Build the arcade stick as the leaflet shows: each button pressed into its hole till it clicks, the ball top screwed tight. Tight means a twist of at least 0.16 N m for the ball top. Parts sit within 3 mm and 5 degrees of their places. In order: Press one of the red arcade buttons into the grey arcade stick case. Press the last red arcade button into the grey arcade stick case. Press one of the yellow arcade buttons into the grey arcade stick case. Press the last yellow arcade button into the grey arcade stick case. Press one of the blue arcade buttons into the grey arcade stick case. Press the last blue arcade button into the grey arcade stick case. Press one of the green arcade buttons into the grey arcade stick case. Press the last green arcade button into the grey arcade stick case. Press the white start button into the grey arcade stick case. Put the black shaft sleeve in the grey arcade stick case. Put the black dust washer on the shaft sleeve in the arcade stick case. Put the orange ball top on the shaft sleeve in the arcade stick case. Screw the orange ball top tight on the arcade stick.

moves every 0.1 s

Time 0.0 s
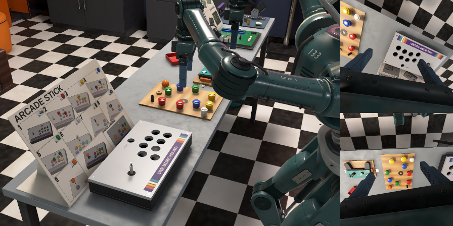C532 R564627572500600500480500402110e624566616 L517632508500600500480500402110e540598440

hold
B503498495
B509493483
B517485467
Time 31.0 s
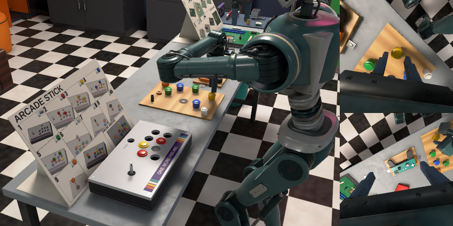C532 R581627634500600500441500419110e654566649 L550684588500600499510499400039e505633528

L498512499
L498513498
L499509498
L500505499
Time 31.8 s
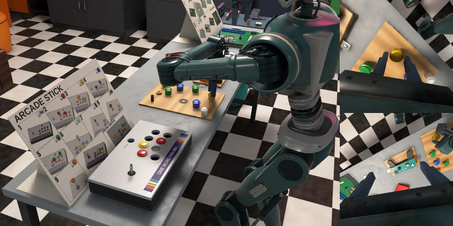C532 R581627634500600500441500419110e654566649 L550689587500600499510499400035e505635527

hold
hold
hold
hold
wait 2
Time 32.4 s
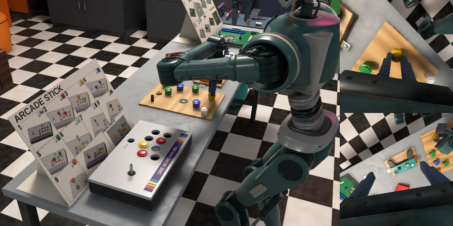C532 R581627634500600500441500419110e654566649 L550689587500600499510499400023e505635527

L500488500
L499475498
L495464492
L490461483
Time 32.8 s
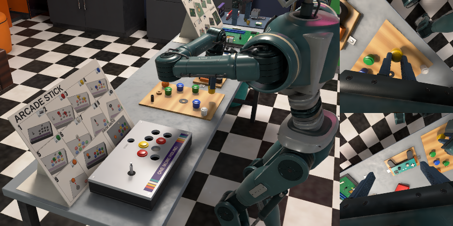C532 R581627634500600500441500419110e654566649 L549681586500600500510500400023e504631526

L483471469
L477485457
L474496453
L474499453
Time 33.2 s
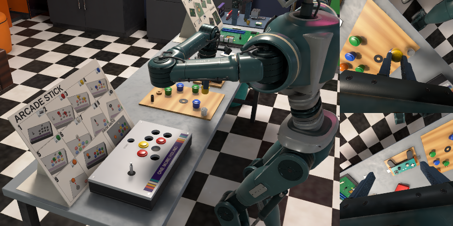C532 R581627634500600500441500419110e654566649 L540672570500600500510500400023e499626508

L475501454
L475501454
L475500454
L475500454
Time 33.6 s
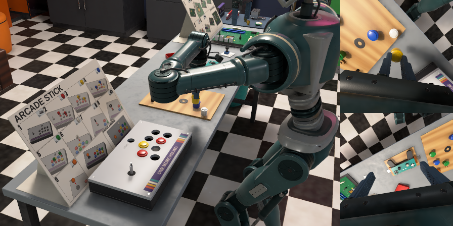C532 R581627634500600500441500419110e654566649 L528672549500600500510500400023e500625482

L475500454
L475500453
L475500453
L474501453
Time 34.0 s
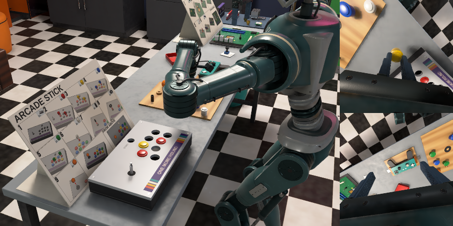C532 R581627634500600500441500419110e654566649 L519672531500600500510500400023e510622457

L473500453
L473500453
L476500456
L478502461
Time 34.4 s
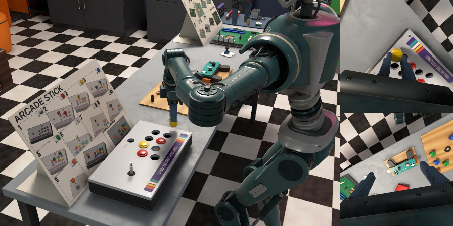C532 R581627634500600500441500419110e654566649 L508672512500600500510500400023e525616439

L485506473
L491508484
L496506493
hold
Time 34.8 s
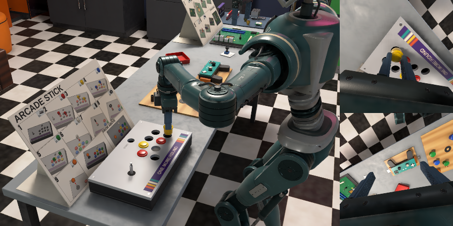C532 R581627634500600500441500419110e654566649 L503675504500600499510499400023e531614435

hold
hold
L499503501
L498507501
L498509501
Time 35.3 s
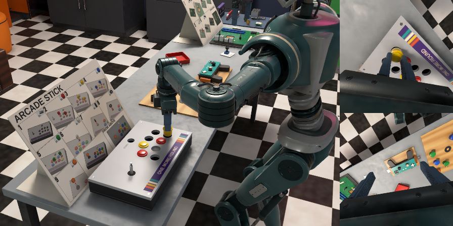C532 R581627634500600500441500419110e654566649 L503677504500600499510499400023e531615435

L499509501
L500512501
L500515500
L499515500
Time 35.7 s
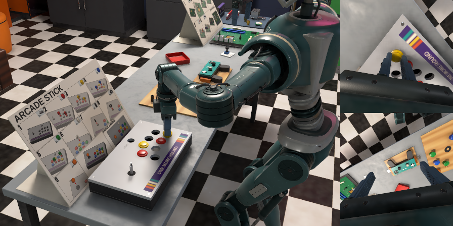C532 R581627634500600500441500419110e654566649 L502682504500600499510499400023e530615436

L500512501
L500505501
L500501501
L500500501
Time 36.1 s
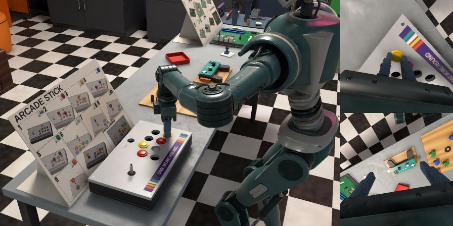C532 R581627634500600500441500419110e654566649 L503683504500600499510499400023e529615436

hold
hold
L500500501501500500514
L500500501501500500507
hold
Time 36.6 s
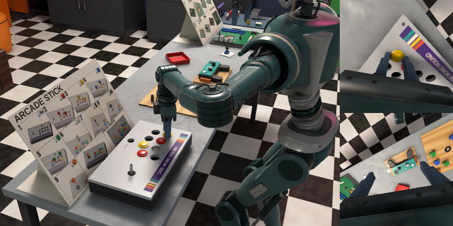C532 R581627634500600500441500419110e654566649 L502683504500600500510500400032e530615436

hold
hold
hold
L501494502
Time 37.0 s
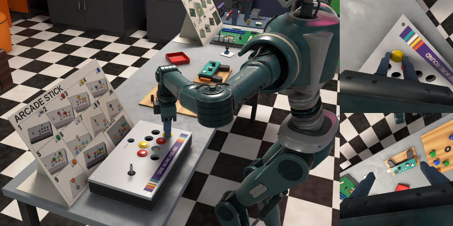C532 R581627634500600500441500419110e654566649 L503683504500600500510500400030e530615436

L503482507
L508478519500500500509
L515485536
L520495547
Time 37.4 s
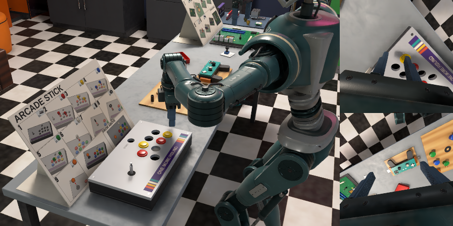C532 R581627634500600500441500419110e654566649 L507676515500600500510500400039e525617440

L522500551e460514542
L522502552e461512549
L522501554e463511555
L522501554
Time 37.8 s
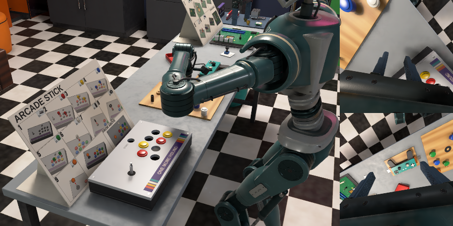C532 R581627634500600500441500419110e654566649 L517676537500600499510500400039e508623460

L522500553
L523501553
L523502552
L522508549
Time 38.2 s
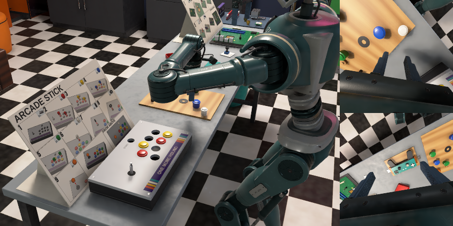C532 R581627634500600500441500419110e654566649 L526677559500600499510499401039e499627486

L521516543
L517520532
L510517521
L505511511
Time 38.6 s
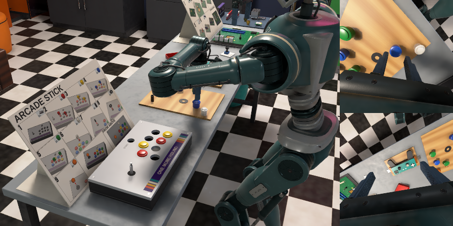C532 R581627634500600500441500419110e654566649 L532684571500600499510499401039e499632503

L502505504
hold
hold
hold
L499506500
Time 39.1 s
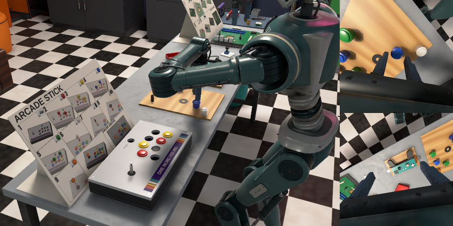C532 R581627634500600500441500419110e654566649 L532685572500600500510500400039e500633504

L499511499
L499512499
L499509499
hold
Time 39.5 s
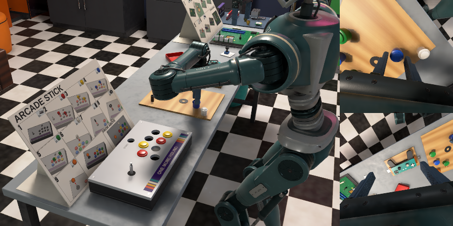C532 R581627634500600500441500419110e654566649 L532689571500600500510500400039e500635503

L500501500
hold
L500500500500500500461
hold
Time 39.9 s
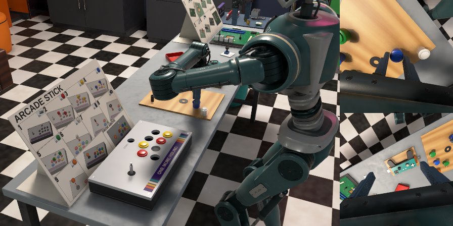C532 R581627634500600500441500419110e654566649 L532689571500600500510500400029e500635503

hold
hold
hold
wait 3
L499488500
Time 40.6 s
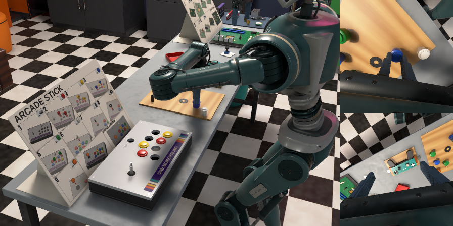C532 R581627634500600500441500419110e654566649 L532689571500600500510500400023e500635503

L498475498
L494463492
L490461483
L483472471
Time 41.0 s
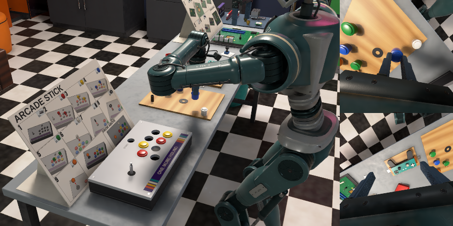C532 R581627634500600500441500419110e654566649 L530676568500600500510500400023e498629500

L477487460
L472496455
L471499455
L471501455e516491446
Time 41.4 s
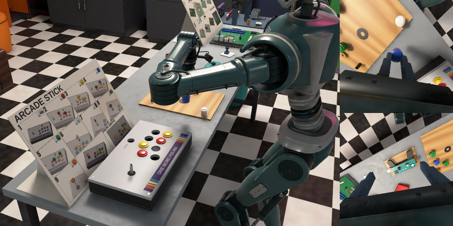C532 R581627634500600500441500419110e654566649 L520672553500600500510500400023e501625478

L472501455e519488449
L472500454
L472499453
L472499453
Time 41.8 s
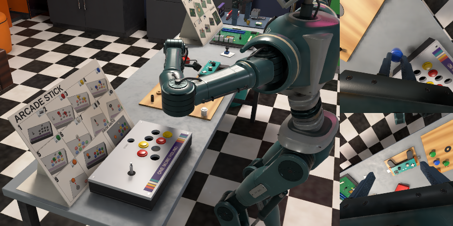C532 R581627634500600500441500419110e654566649 L507672531500600500510500400023e510621456

L472500453
L471501453
L472501454
L474501458
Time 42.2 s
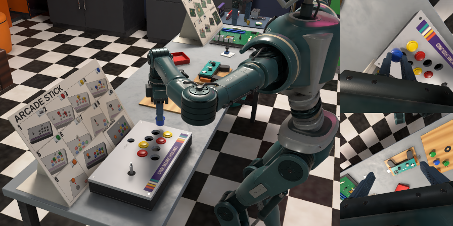C532 R581627634500600500441500419110e654566649 L495673512500600500510500400023e522618442

L477502463
L484505473
L491507484
L496505493
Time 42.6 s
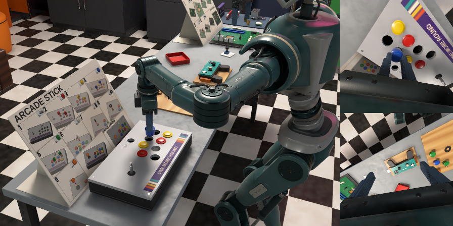C532 R581627634500600500441500419110e654566649 L488674500500600500510500400023e528616437

hold
hold
L500500500
L500501500
L499504500
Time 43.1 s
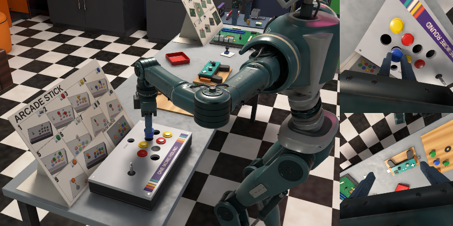C532 R581627634500600500441500419110e654566649 L487675499500600500510500400023e528616437

L498508500
L499509500
L500509501
L501511501
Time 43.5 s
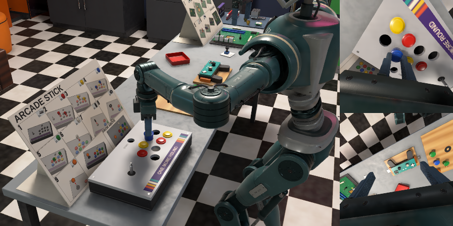C532 R581627634500600500441500419110e654566649 L487679499500600500510500400023e528616437

L500515500
L500515500
L500511500
L501503500
